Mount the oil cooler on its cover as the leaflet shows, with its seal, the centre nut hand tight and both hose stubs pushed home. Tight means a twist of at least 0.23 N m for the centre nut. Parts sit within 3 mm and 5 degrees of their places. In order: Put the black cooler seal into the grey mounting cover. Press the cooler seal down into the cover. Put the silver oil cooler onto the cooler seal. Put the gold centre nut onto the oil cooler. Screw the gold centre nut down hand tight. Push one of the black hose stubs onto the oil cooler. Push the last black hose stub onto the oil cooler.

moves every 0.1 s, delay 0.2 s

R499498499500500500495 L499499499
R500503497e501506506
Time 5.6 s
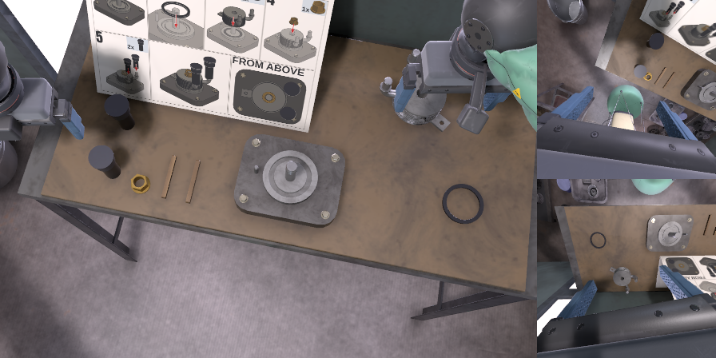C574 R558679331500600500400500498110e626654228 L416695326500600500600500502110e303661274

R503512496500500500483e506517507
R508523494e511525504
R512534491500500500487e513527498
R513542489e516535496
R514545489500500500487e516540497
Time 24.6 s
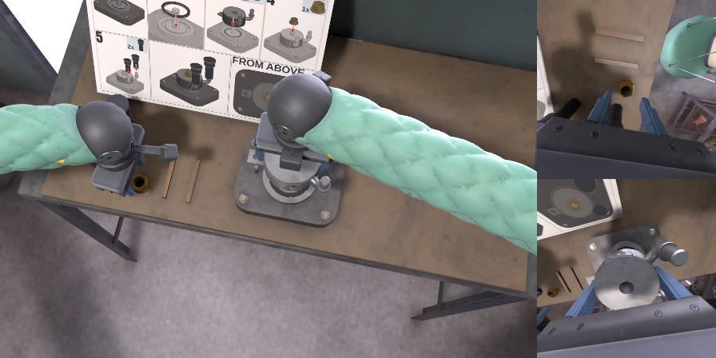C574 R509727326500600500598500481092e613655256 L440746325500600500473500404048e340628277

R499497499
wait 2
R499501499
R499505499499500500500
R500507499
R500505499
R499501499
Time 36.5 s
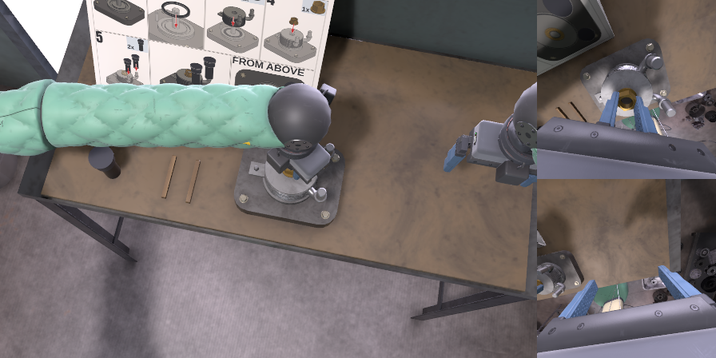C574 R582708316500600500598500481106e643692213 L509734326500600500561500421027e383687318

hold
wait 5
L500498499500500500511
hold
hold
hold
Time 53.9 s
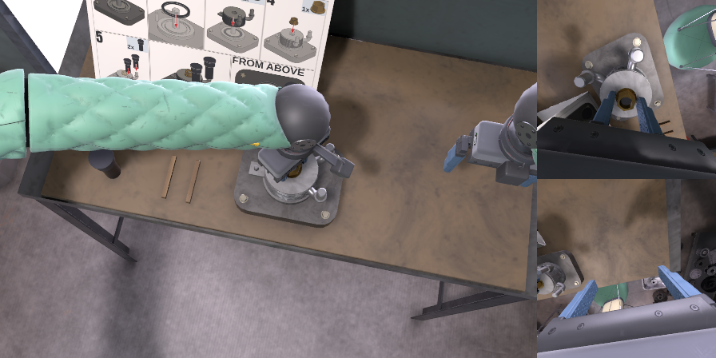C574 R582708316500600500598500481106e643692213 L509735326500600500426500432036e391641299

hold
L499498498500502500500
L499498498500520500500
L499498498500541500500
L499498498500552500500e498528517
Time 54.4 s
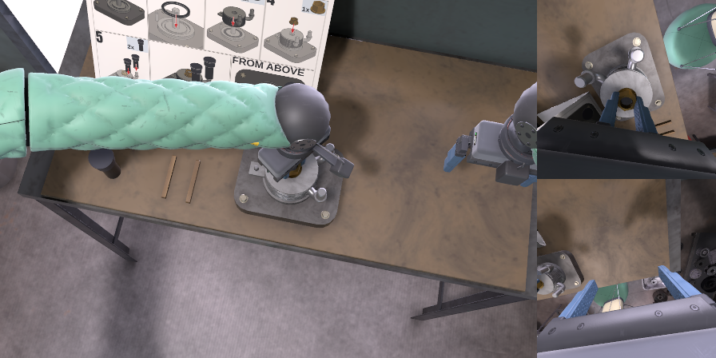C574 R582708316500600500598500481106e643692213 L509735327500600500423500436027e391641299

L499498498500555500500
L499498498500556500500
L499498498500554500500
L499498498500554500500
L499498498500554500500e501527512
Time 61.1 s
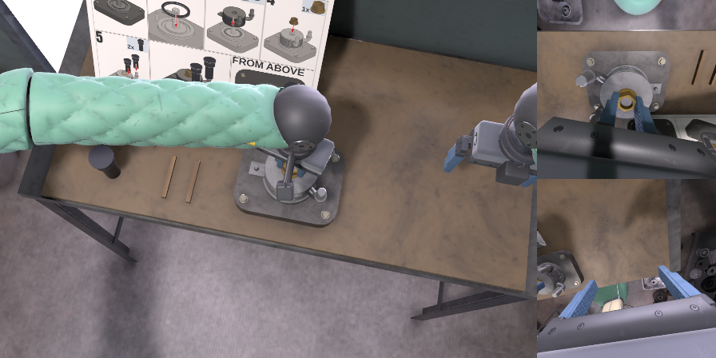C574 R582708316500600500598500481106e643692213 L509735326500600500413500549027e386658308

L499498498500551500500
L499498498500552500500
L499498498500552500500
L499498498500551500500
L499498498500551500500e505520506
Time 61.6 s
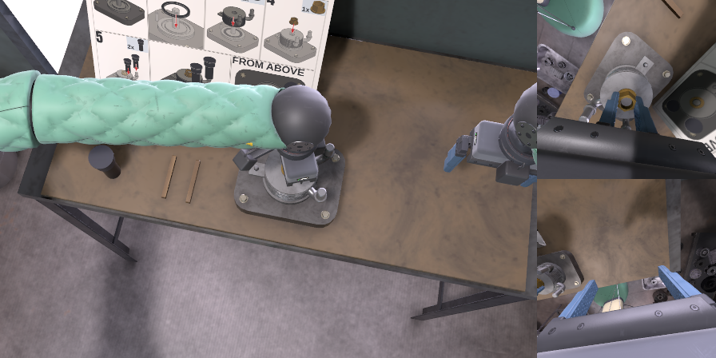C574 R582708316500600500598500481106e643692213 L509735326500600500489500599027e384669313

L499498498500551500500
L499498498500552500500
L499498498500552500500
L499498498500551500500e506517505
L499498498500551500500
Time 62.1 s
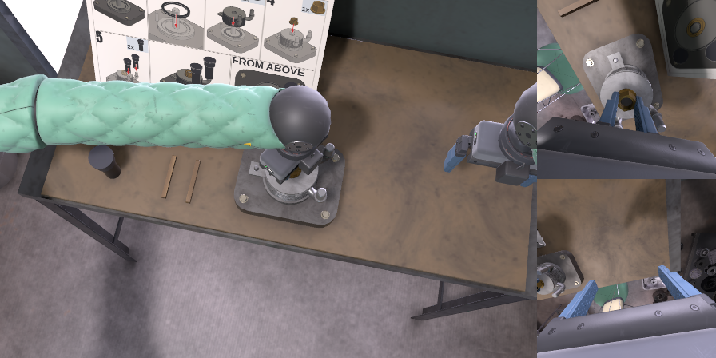C574 R582708316500600500598500481106e643692213 L509735327500600500575500566027e383678316

L499498498500551500500
L499498498500545500500
L499498498500530500500
L499498498500519500500
L499498498500514500500
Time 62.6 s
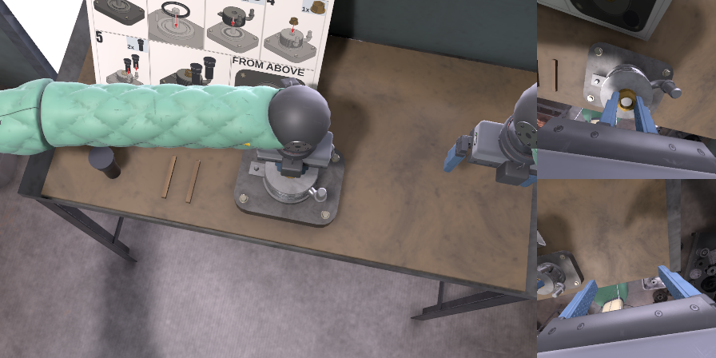C574 R582708316500600500598500481106e643692213 L510735327500600500598500480027e383686317

L499498498500513500500
L499498498500514500500e506503501
L499498498500514500500
L499498498500514500500
L499498498500514500500
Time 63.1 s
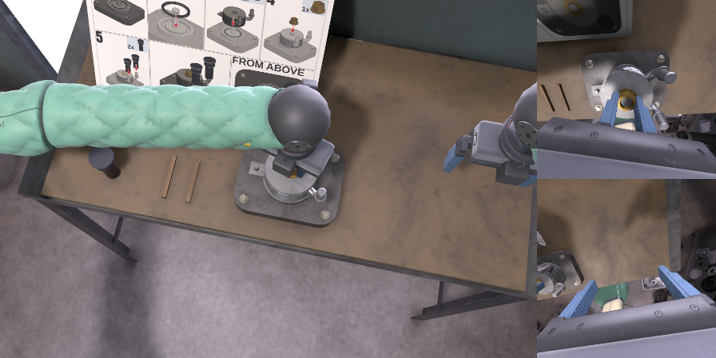C574 R582708316500600500598500481106e643692213 L510735327500600500587500451027e383688318

L499498498500514500500
L499498498500514500500
L499498498500514500500
L499498498500513500500
L499498498500510500500
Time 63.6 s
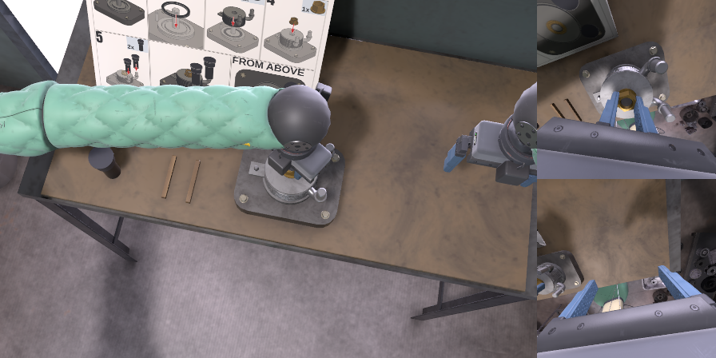C574 R582708316500600500598500481106e643692213 L510735327500600500572500431027e383689318

L499498498500507500500
L499498499500499500500
hold
hold
hold
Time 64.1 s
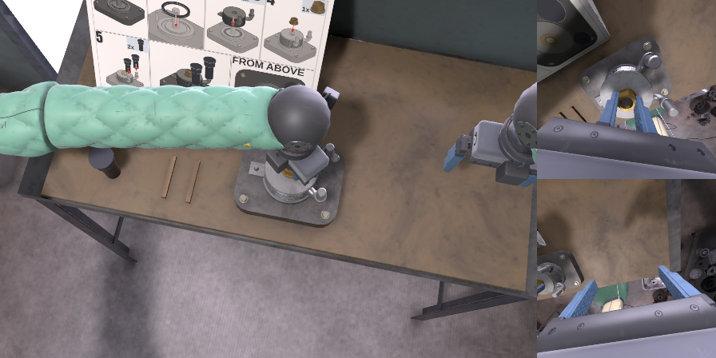C574 R582708316500600500598500481106e643692213 L509735326500600500563500422027e383690318

hold
L499498499500499500516
hold
hold
hold
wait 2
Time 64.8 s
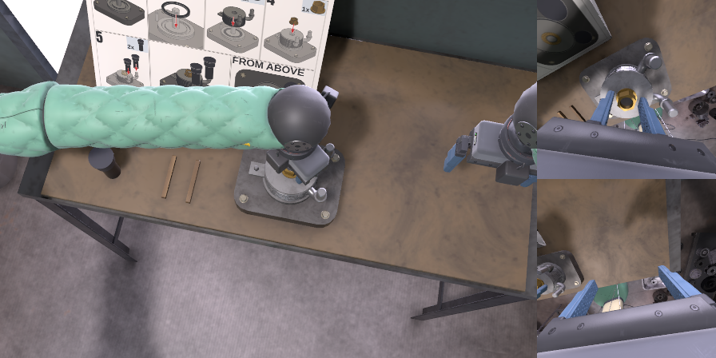C574 R582708316500600500598500481106e643692213 L509735326500600500564500423043e383690318

L499487499
L496475499500500500503
L481472499
L464479501500500500505
L452490503
L448500503500499500503
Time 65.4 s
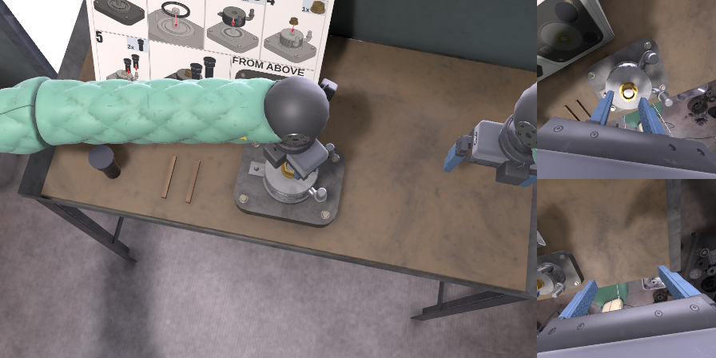C574 R582708316500600500598500481106e643692213 L506728326500600500564500423046e381686317

L446504502e453508493
L446504502500500500503e454508491
L447504502e454509489
L446504502500500500503e454511487
L446504502e455510485
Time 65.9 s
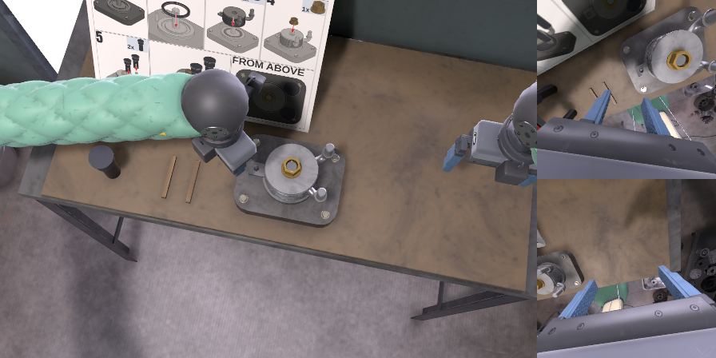C574 R582708316500600500598500481106e643692213 L479727328501600500565500424054e354688313

L446504503500500501507
L445504503
L446504502
L449503502
L454503502e466508480
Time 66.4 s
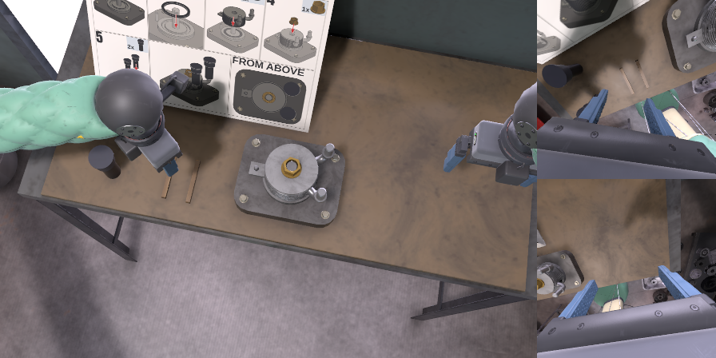C574 R582708316500600500598500481106e643692213 L450730330500600501565500424064e328693303

L463502501e474504483
L475501500
L484501500
L491500500
L496499500
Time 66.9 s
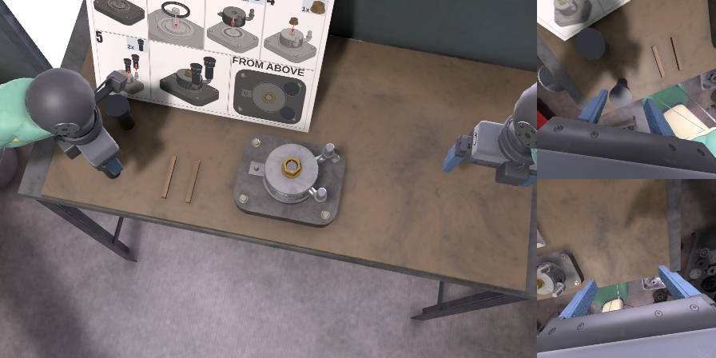C574 R582708316500600500598500481106e643692212 L429732331500600501565500424064e310696293

hold
hold
hold
L499507499
L499516499
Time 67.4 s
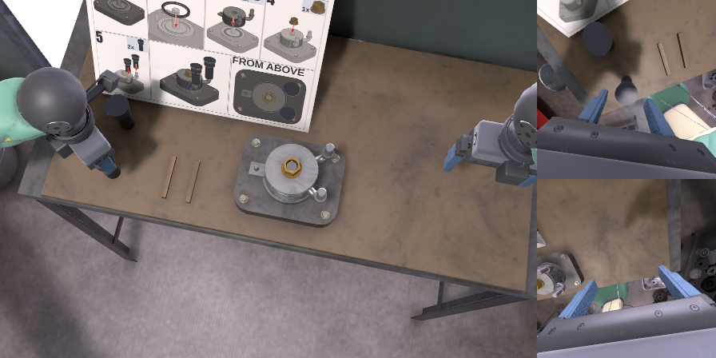C574 R582708316500600500598500481106e643692213 L426733331500600500565500424064e308696291

L499523499
L499525499
L499520499
L499512499
L499506498
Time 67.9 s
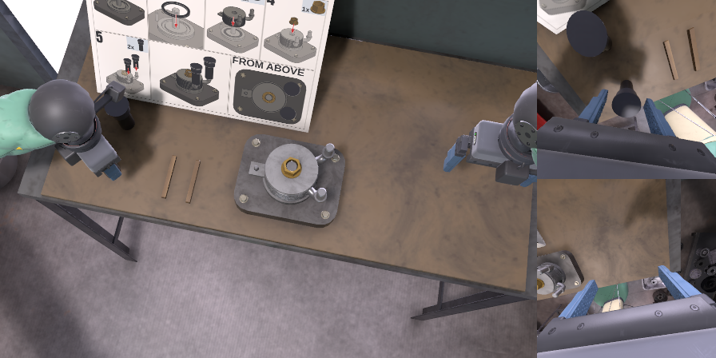C574 R582708316500600500598500481106e643692213 L426743331500600500565500424064e307701292

hold
hold
L499498500499500499469
hold
L499499499500500500500
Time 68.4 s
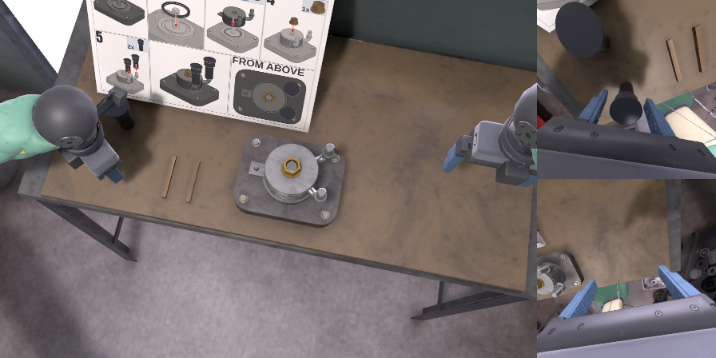C574 R582708316500600500598500481106e643692213 L426746331500600500565500424064e307704292

hold
hold
hold
L499486499e504491502
L501472499
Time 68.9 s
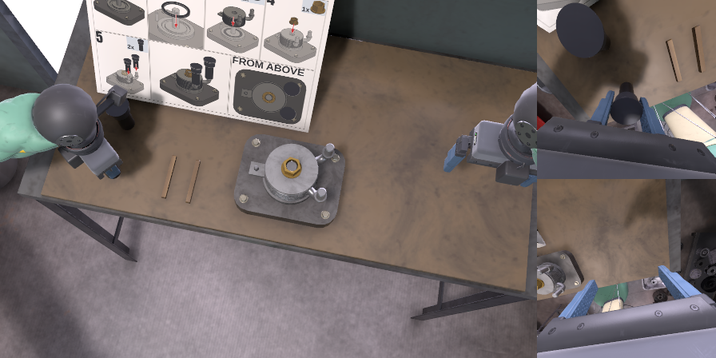C574 R582708316500600500598500481106e643692213 L426746331500600500565500424042e307704292

L511461499
L523459499
L538467500
L548479500e547487527
L553486500e551488527
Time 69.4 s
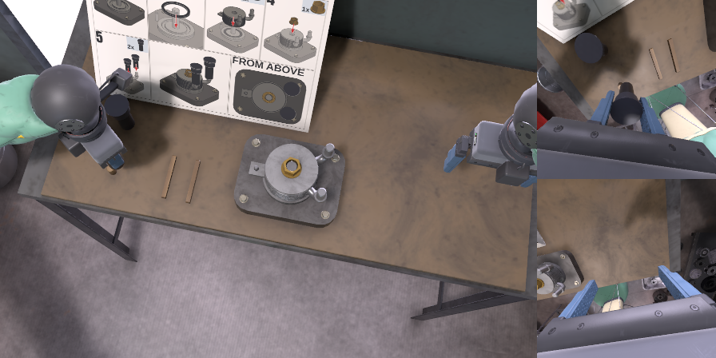C574 R582708316500600500598500481106e643692212 L433730331500600500565500424042e312696294

L553486500e551487524
L553485500
L553486499
L553486499
L554486500
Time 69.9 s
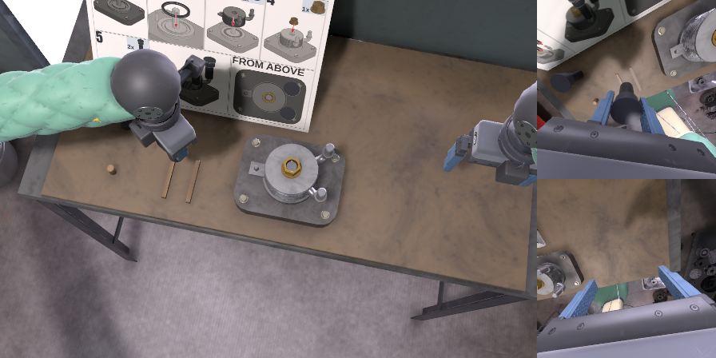C574 R582708316500600500598500481106e643692213 L463722332500600499565500424042e338687307

L554486500e557490513
L553486500e557490510
L552485499e556490507
L553486499
L552486500
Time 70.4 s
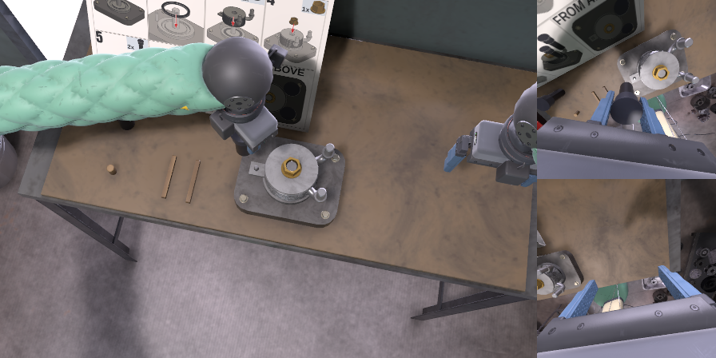C574 R582708316500600500598500481106e643692213 L492715333500600499565500424042e366681314

L553487500
L548491500
L542497500
L526506500
L510511499
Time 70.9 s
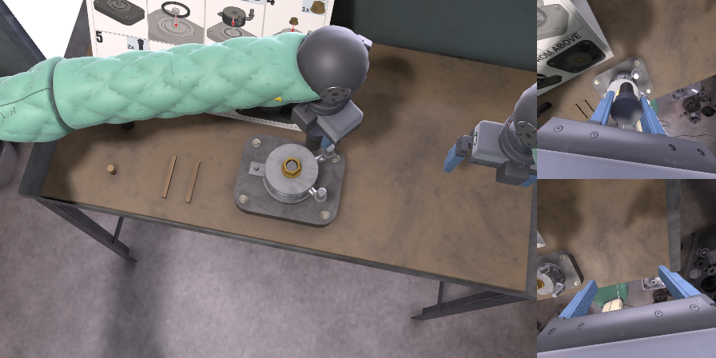C574 R582708316500600500598500481106e643692213 L520710333500600499565500424042e395677315

L500508499
hold
hold
hold
L500498499
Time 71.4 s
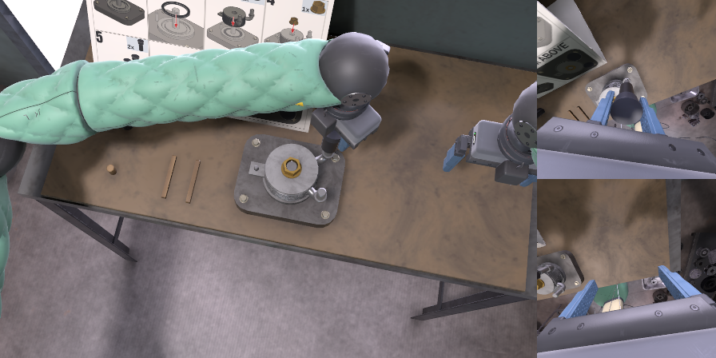C574 R582708316500600500598499481106e643691213 L525714334500600500565500424042e401678315

hold
hold
hold
hold
L499502499
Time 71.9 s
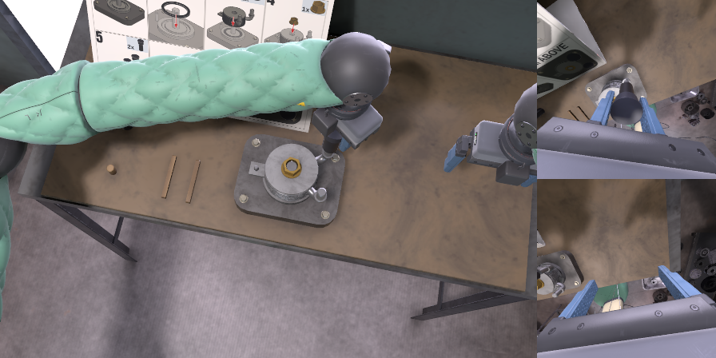C574 R582708316500600500598500481106e643692213 L526714334500600500565500424042e401678315

L499506499
L499508499
L499507499
L499509498
L499511498
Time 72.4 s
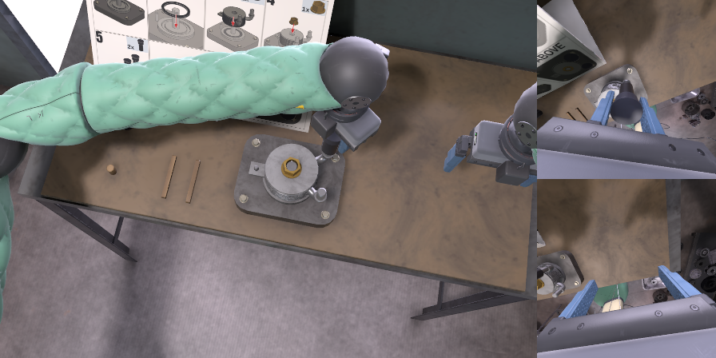C574 R582708316500600500598500481106e643692213 L526717334500600500565500424042e401680316

L499512499e505506501
L499512499e504506501
L499511499e505510502
L499512499
L499513499
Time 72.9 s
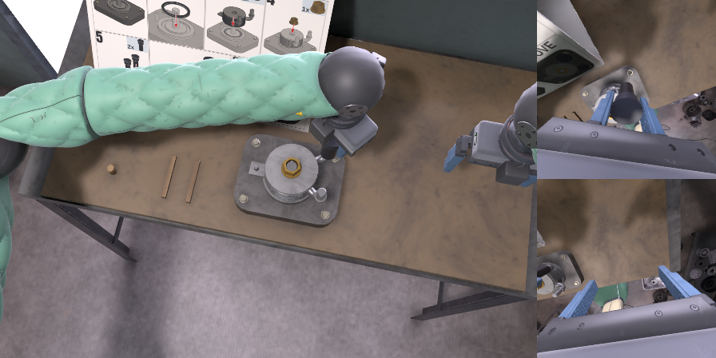C574 R582708316500600500598500481106e643692213 L526723334500600500565500424042e400682316

hold
L499507499
L499503499
L498499499
L498496499
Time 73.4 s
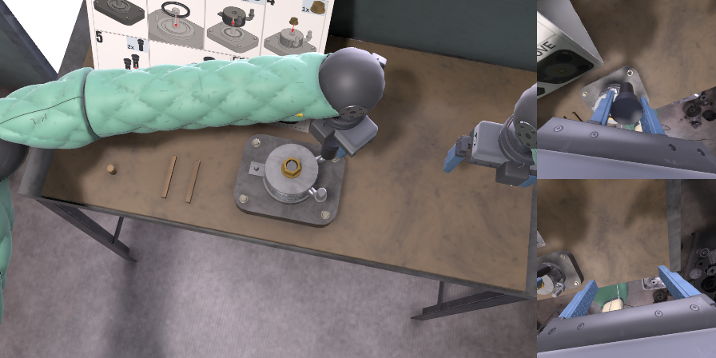C574 R582708316500600500598500481106e643691213 L526723334500600500565500424042e401682317

hold
hold
L499497499
L499498498500500500516
hold
hold
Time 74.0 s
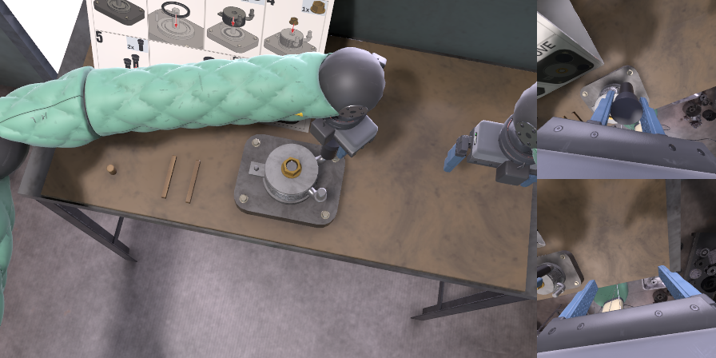C574 R582708316500600500598500481106e643691213 L526723334500600500565500424042e401682316

hold
hold
hold
L499486499500500500506
L497473499
L490461500
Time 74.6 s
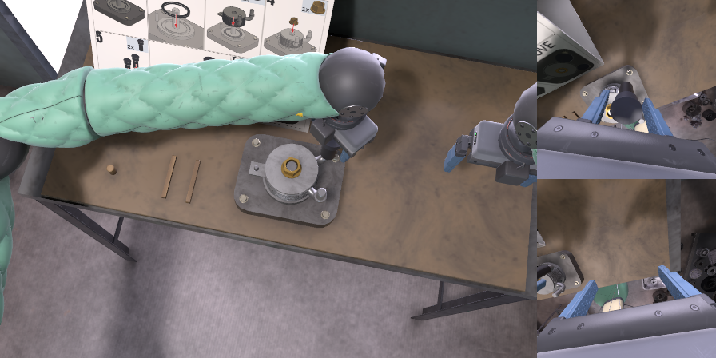C574 R582708316500600500598500481106e643692213 L526722334500600500565500424064e401682316

L480460503500499500500
L466476507500497500500
L454498510500496500500
L448510512500496500500
L447513512500496500500e457511501
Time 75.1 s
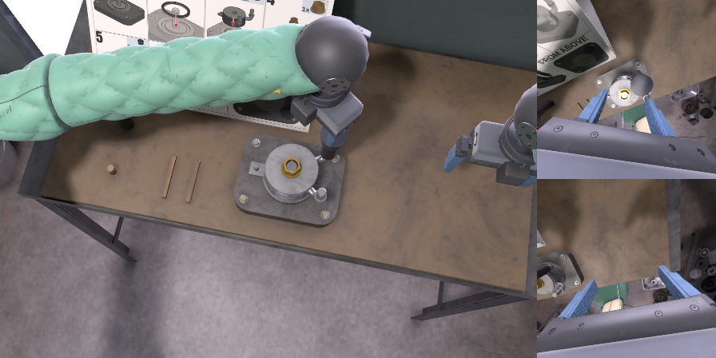C574 R582708316500600500598500481106e643691213 L515707336500600500567500426064e394675315

L450514511500496500500
L451514510500496500500
L449514511500496500500
L449513511500496501500
L448514512500496501500
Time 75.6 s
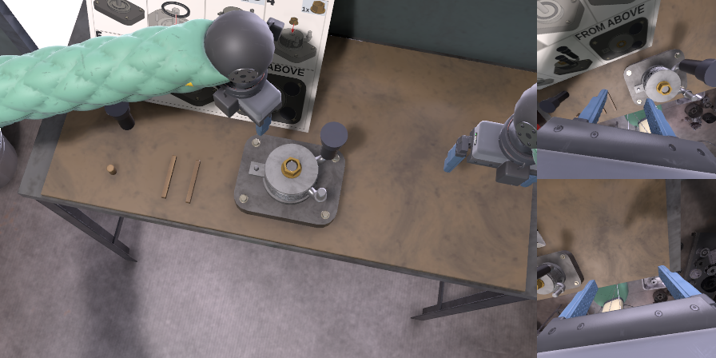C574 R582708316500600500598500481106e643692213 L488716342501600500572500431064e368681314

L450514511500496500500e462513492
L448514511500496500500e461512490
L450513510500496500500e465513490
L450513511500496500500e466514489
L450514512500496500500e465514487
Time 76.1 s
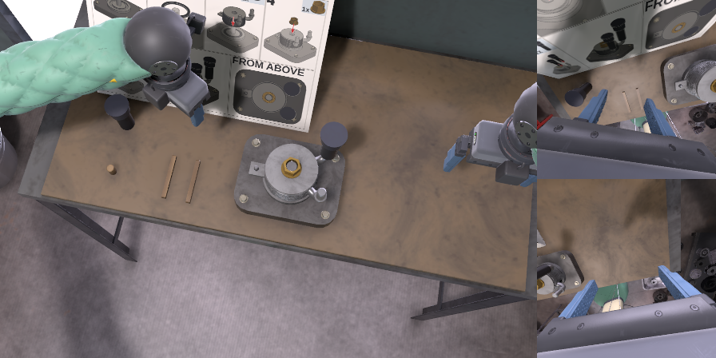C574 R582708316500600500598500481106e643692213 L460724349500600501577500436064e344687309

L453513510499496500500
L458511508499497500500
L469507506500498501500
L479505504
L488502502500499500500
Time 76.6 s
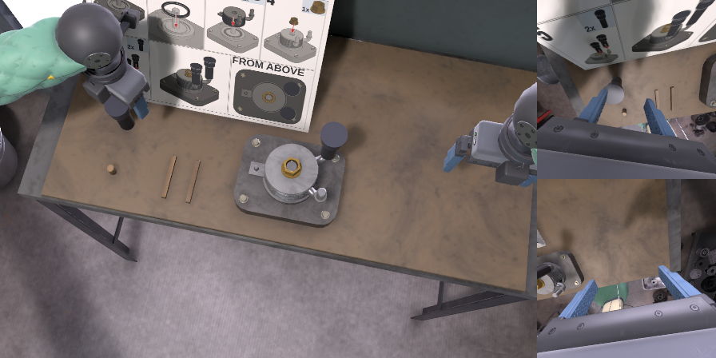C574 R582708316500600500598500481106e643692213 L436731355501600500581499442064e324693301

L493501501
L496499500
L498499499
hold
hold
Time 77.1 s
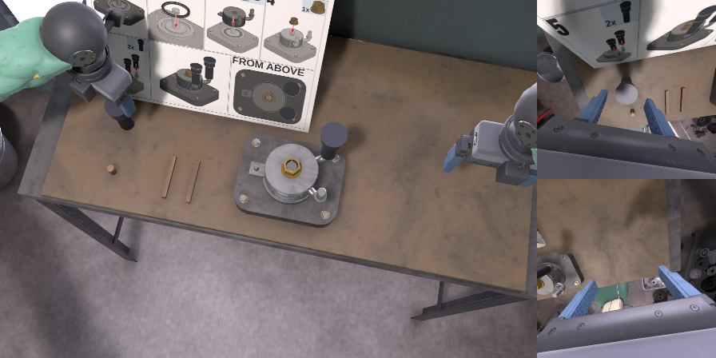C574 R582708316500600500598500481106e643692213 L431732356500600500582499443064e319695299

hold
L499507499
L499517499501500500500
L499524499
L499524499e502512503
L499520499
L499513499
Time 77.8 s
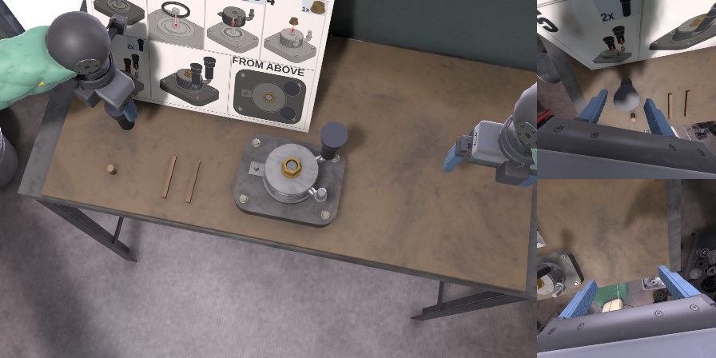C574 R582708316500600500598500481106e643692213 L431739356500600500582500443064e319698299

L499506499
hold
hold
L499498499500499500468
hold
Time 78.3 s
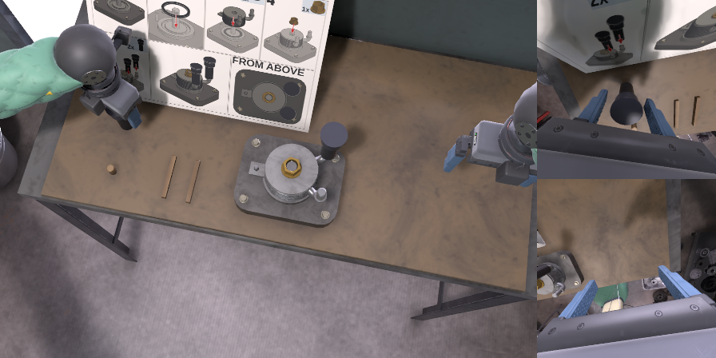C574 R582708316500600500598500481106e643692212 L431746356500600500582500443064e318701299

L499499499500500500500
hold
hold
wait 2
L499486499
L501471498
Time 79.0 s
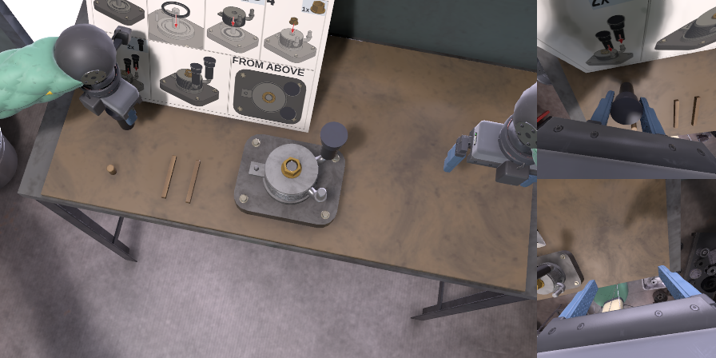C574 R582708316500600500598500481106e643692213 L431746356500600500582500443042e318701299

L510460494
L521460488
L535468482e528483513
L544479478e535485516
L548486476e539488517
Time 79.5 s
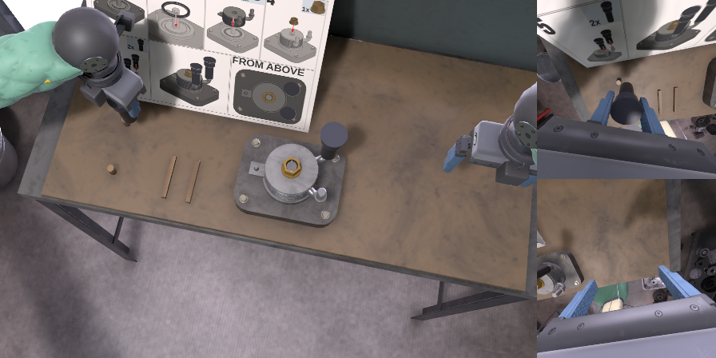C574 R582708316500600500598500481106e643692212 L438730353500600500582500443042e322694301

L548486476
L547486476
L549485475
L549486475
L549486475e547490512
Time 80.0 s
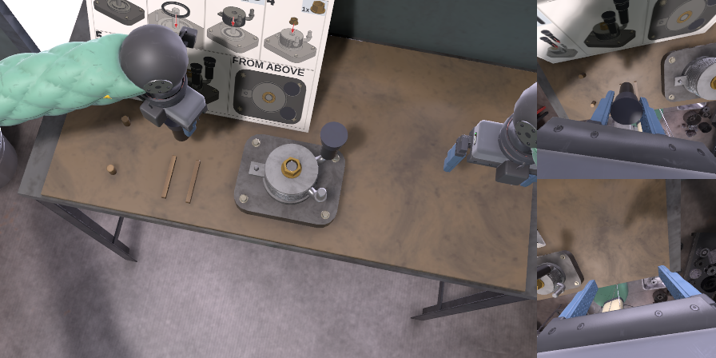C574 R582708316500600500598500481106e643692213 L464722341500600500582501443042e341686308

L549486476e548489510
L548486476e548489508
L549486475e550489506
L549486475
L548486476
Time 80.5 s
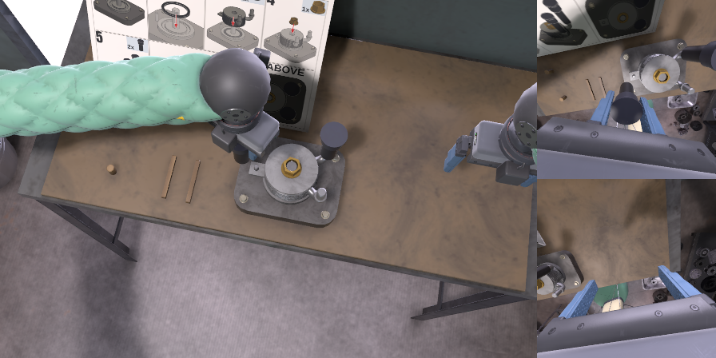C574 R582708316500600500598500481106e643692213 L491716328500600500582500443042e364679313

L547486476
L543492478
L537498481
L523506487
L509511494e513507502
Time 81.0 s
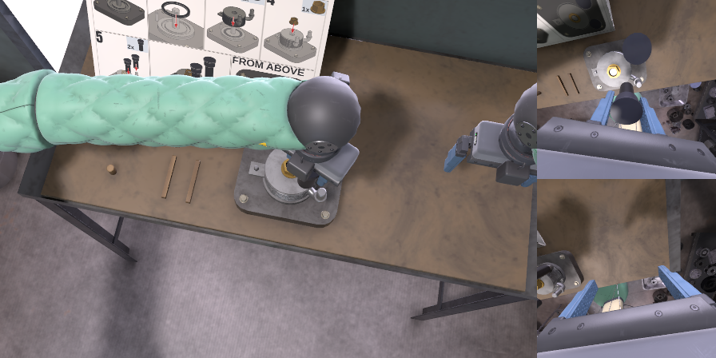C574 R582708316500600500598500481106e643692213 L517711316500600500582500443042e390673314

L501508498e506506502
Le505504501
L499499498
hold
hold
